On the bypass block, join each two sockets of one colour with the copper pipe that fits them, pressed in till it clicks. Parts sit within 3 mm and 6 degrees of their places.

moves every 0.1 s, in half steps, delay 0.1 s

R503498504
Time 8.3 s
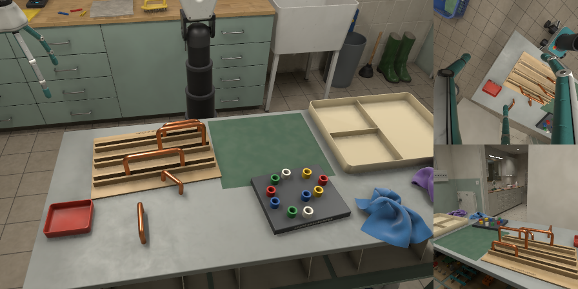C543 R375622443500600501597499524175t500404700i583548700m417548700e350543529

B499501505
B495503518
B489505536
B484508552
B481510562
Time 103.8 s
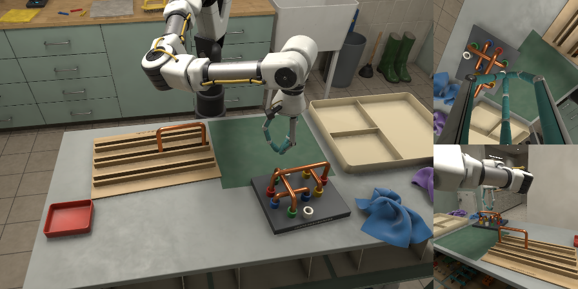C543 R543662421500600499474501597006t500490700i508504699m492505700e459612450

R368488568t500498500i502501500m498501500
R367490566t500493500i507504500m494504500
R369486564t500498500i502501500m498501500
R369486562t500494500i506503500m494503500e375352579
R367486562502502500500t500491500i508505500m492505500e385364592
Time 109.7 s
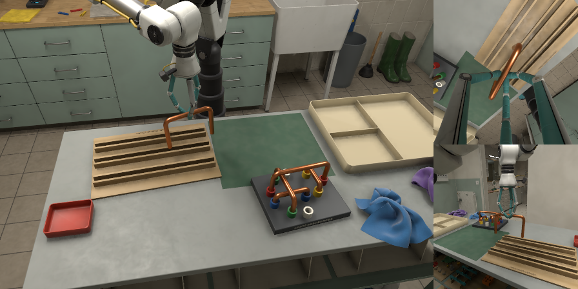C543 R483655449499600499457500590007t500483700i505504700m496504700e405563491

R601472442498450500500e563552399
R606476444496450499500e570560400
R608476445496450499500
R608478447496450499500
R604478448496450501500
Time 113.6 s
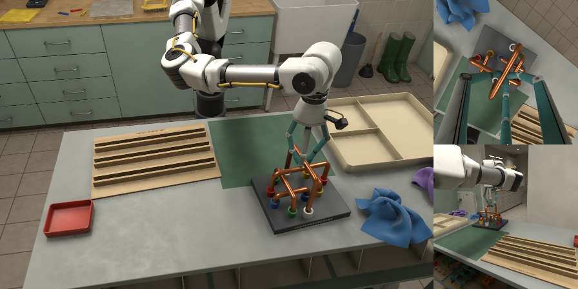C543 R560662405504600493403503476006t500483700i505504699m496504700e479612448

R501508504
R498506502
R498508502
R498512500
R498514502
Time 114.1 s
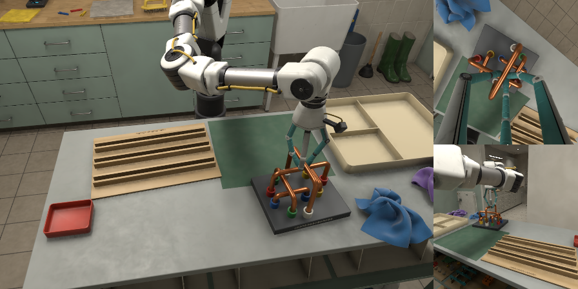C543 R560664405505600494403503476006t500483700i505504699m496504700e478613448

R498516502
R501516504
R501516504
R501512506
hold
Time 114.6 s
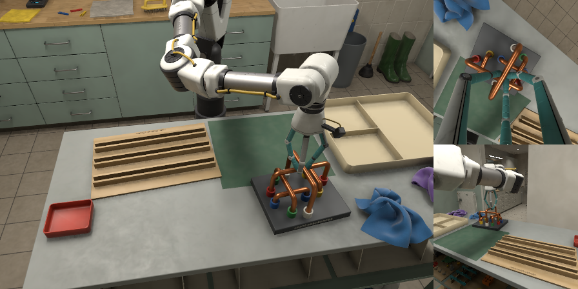C543 R560668405505600494403503476006t500483700i505504699m496504700e478614449

hold
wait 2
R498496502t500507498i494496497m507495497
Rt500502499i503501499m498500499
Rt500496500i512506500m488506500
Rt500494500i514507500m485507500
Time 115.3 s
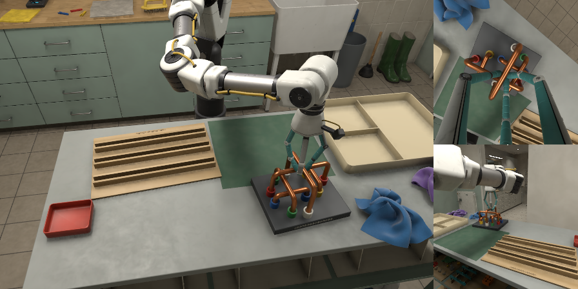C543 R560669405505600494403503476013t500482700i509506699m492506699e477614449

Rt500494500i512506501m486507500
Rt500497500i505502500m494503500
Rm499501500
Rt500501500
R501488504502498502500
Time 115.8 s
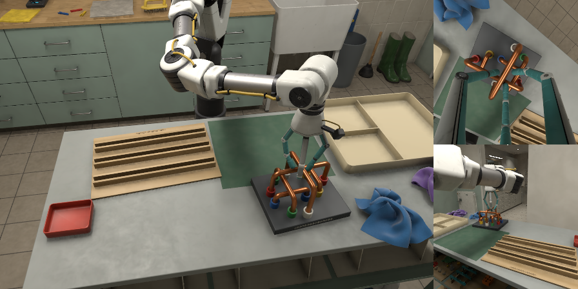C543 R560669405505600494403503476034t500477700i520511699m480512699e477614449

R503474504505496505500
R506464501507496507500t500505500i496498500m504498500
R510460499507496509500
R510466499507496507500t500505500i496498500m504497500
Rt500505500i496498500m504497500
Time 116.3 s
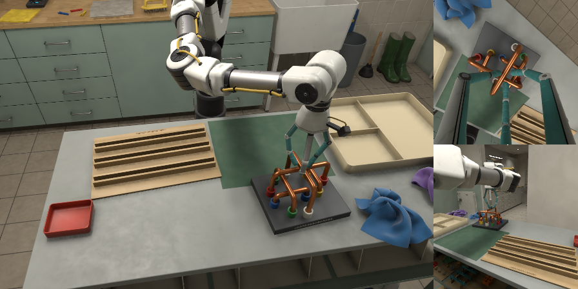C543 R561663405501600498404500474024t500483700i516509699m484510699e484612449

R503490504t500505500i496498500
R501496506500500502500t500505500i496498500m504498500
R501500506t500505500i496498500m504498500
Rt500505500i496498500m504498500
R501504504t500505500i496498500m504498500
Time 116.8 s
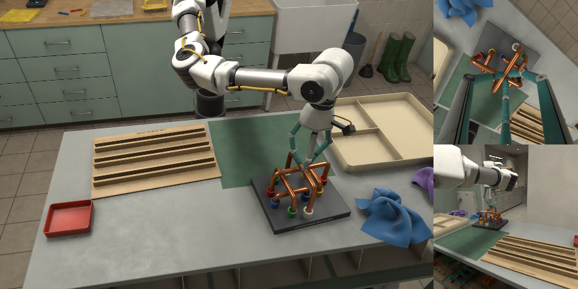C543 R562663405500600499404499473008t500491700i510506699m490506699e486611449

R499510504t500505500i496498500m504498500
R499516504t500504500i496498500m504498500
R498520502t500503500i496498500m504498500
R496520503i496497500m504497500
hold
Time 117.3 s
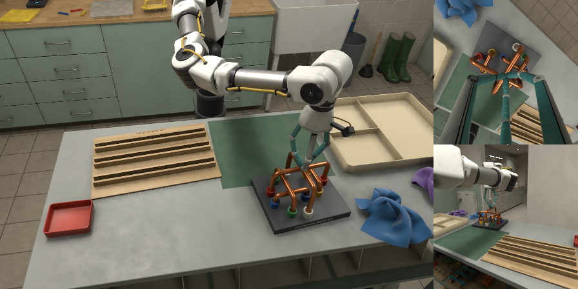C543 R561664405500600499404500473000t500496700i507504699m494504699e486612449

hold
Ri495498500m504498500
hold
Rt500510496i490495496m509495496
Rt500511496i489494496m511494496
R500508502t500509496i490495496m509495496
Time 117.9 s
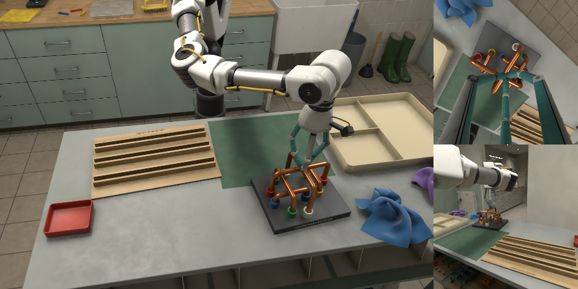C543 R561664405500600499404500473000t500496700i506503699m495504699e486612449

R500488502
R500462502t500507497i493495497m507495497
R501428504t500501499i497498499m503498499
R494398515t500494500i503501500m497501500
R486382530t500487500i509505501m490505501e496452497
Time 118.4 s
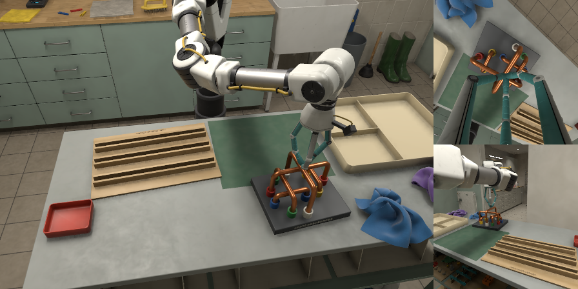C543 R562659405500600499404499473000t500495699i506504699m495504699e487609448

R475388552t500494500i504502501m496502501e471442494
R462406576t500493500i506503500m494503500e443442493
R455432589t500491500i508505500m492505500e433454495
R455456589t500486500i513508500m487507500
R465476571t500484500i514509500m485508500
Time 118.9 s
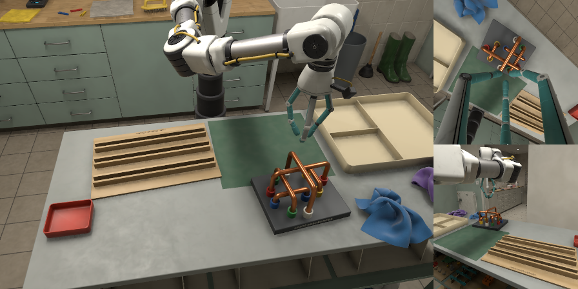C543 R557641414500600498404499473023t500481699i515509699m485509699e480600448

R478488545t500484500i515508500m485508500
Rt500484500i515508500m485509500
Rt500484500i515508500m486509500
Rt500484500i515509500m486509500
Rt500484500i515509500m486508500
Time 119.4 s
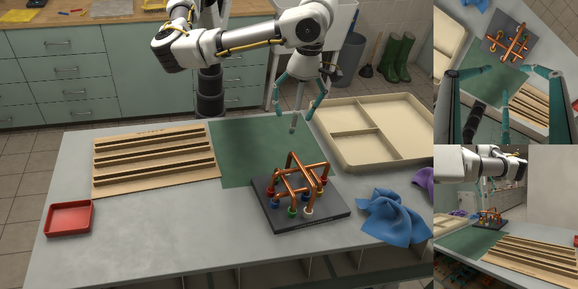C543 R553639423500600499404499473084t500451699i542524700m458524700e474599448

Rt500485500i513508500m487507500
Rt500491500
hold
hold
hold
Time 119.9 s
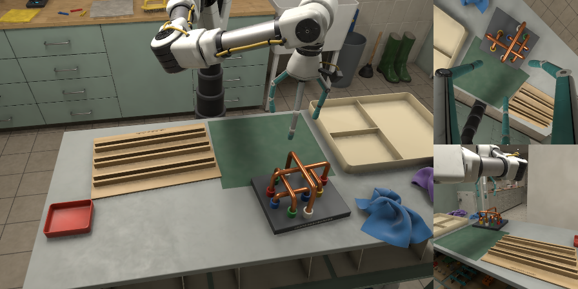C543 R553639423500600499404499473119t500434700i557533700m443533700e474599448

hold
hold
hold
hold
hold
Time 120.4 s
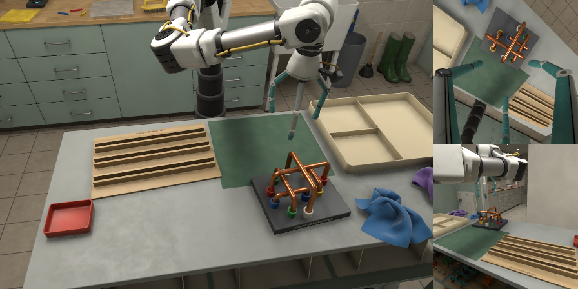C543 R553639423500600499404499473119t500434700i557533700m443533700e474599448

hold
hold
hold
hold
hold
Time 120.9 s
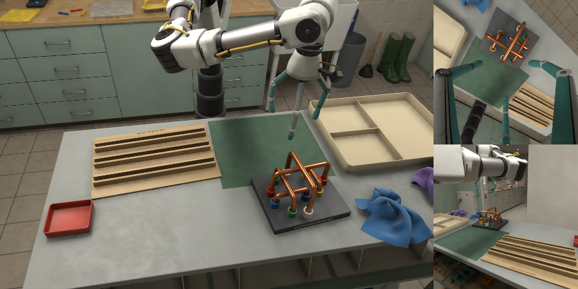C543 R553639423500600499404499473119t500434700i557533700m443533700e474599448

done
